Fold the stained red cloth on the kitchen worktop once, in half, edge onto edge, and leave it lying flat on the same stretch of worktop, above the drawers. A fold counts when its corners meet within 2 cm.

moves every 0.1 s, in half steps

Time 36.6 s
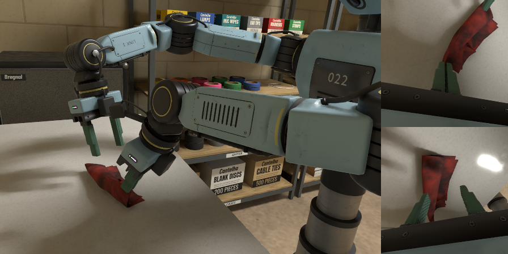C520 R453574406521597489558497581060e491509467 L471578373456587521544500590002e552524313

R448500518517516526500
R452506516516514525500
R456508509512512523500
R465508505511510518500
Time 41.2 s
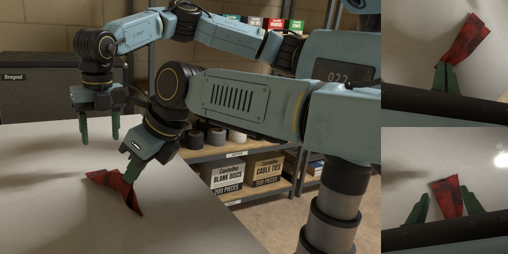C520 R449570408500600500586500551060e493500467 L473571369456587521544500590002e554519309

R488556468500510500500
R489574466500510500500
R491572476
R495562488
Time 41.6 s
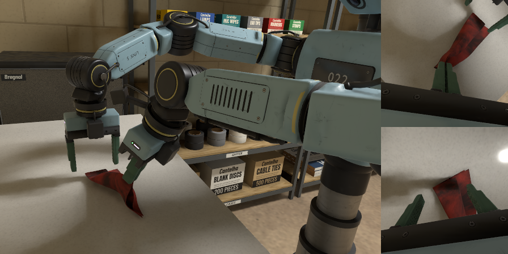C520 R447585402500600501589500546084e491508459 L473571369456587521544500590002e554519309

R500548496499502502500
R500534500
R500524500
R500514500
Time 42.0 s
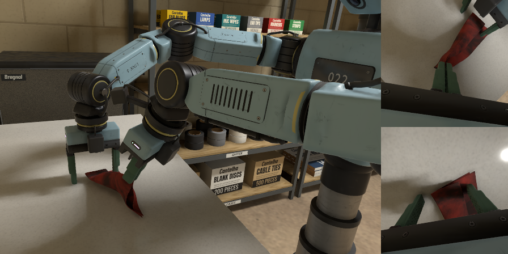C520 R447591402500600500589500545084e491513458 L473571369456587521544500590002e554519309

hold
L503500495
L506498490
L507498488
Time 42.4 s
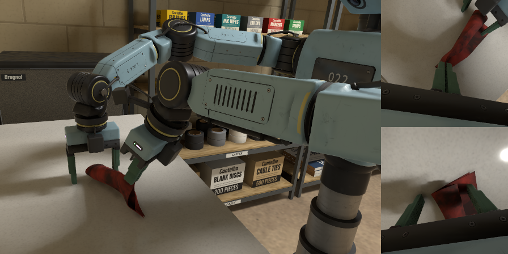C520 R447591402500600500589500546084e491513457 L475570367456587521544500590002e555519308

L506498490
L505500491
L503500495
L501500498
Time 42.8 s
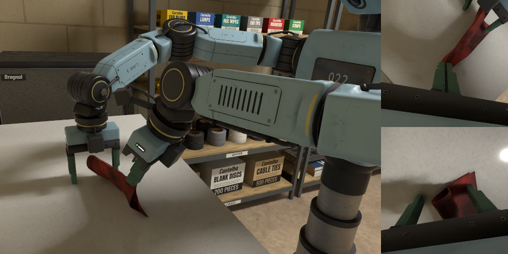C520 R447591402500600500589500546084e491513457 L476570366456587521544500590002e556519306

hold
hold
hold
hold
R505506503 L500498496
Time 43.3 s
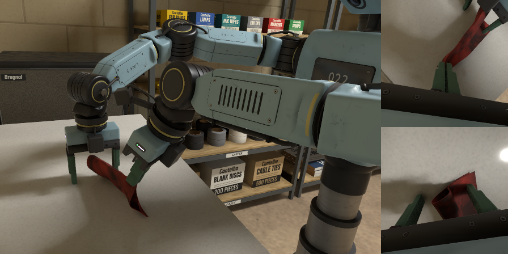C520 R447591402500600500589500546084e491513457 L476570366456587521544500590002e556519306

R509506505500500500489 L501496494
R512506507 L503496495
R511506509499500502485 L503498495
R511506509
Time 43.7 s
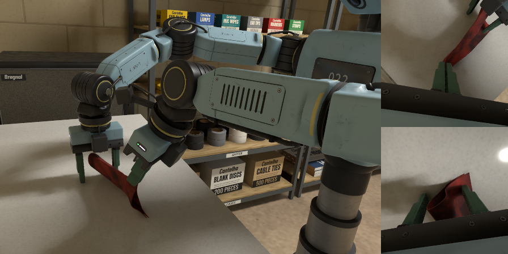C520 R449591403500600500589500546063e491512460 L476570365456587521544500590002e557519305

R508506507
R506506506
hold
hold
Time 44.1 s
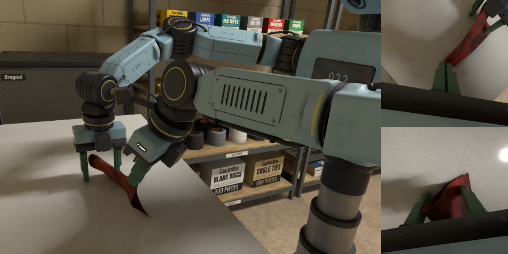C520 R450591403500600500589500546062e491511461 L476570365456587521544500590002e557519305

R501508503500500500490
hold
hold
hold
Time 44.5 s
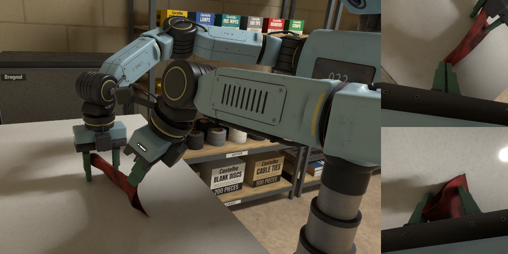C520 R451591403500600500589500545052e491512461 L476569365456587521544500590002e557519305

hold
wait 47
R504506505
R509506508502500501490
R514508508502500501490e502488508
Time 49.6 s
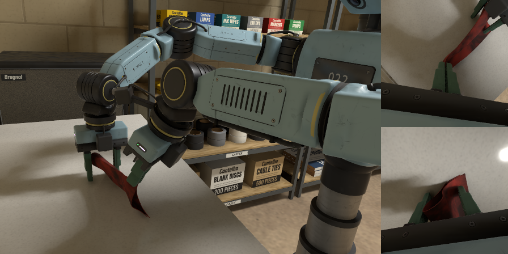C520 R452591404500600500589500545045e491511462 L476570365456587521544500590002e557519305

R514504508500500500490
R508490507500498500490
R501472503500500500490
R498462499500500500490
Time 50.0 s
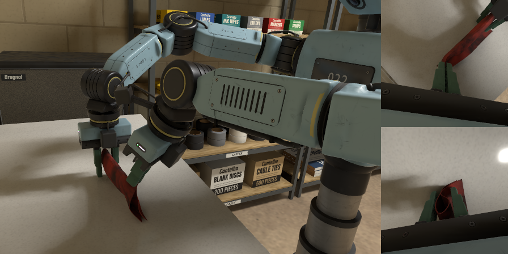C520 R453589405500600500589500546025e491508464 L476570365456587521544500590002e557519305

R500464500500500500475
R500476500
R500490500
R500496500
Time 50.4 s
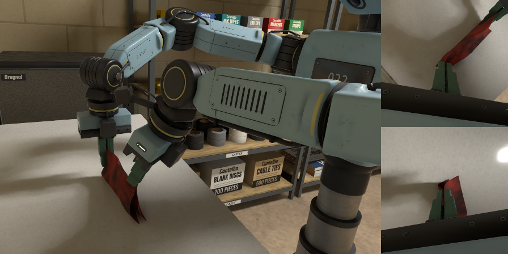C520 R453583405500600500589500546003e491506465 L476570365456587521544500590002e557519305

hold
hold
hold
R492482498500494500500 L500492504
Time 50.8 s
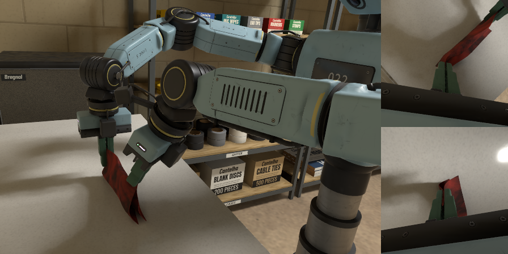C520 R453583405500600500589500546003e491505465 L476569365456587521544500590002e557519305

R484464495500486500500 L502482508500498500500
R475458491500476500500 L504478514500496500500
R469464489500468500500 L503482518500496500500
R461472487500464500500 L500486523500496500500
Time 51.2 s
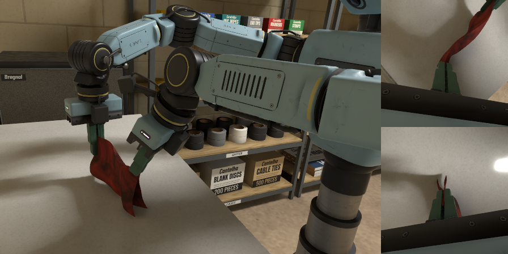C520 R447574403500600500578500562003e492504462 L477565368456587520541500591002e556517306

R460482486500462500500 L499492525500496500500
R463492484500460500500 L501496526500496500500
R464498482500460500500 L501500526500494500500
R464502482500460500500 L498500527
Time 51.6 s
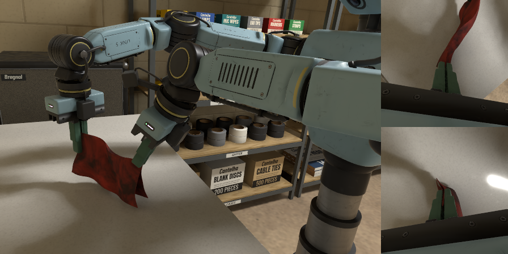C520 R440573400501600500560500580003e492508453 L477565373455587519538500592002e554515310

R464502482499462502500 L496500528500496500500
R469500482499466502500 L497500526500496500500
R476500486500472500500 L497500521500496500500
R486500492502482501500 L499500513
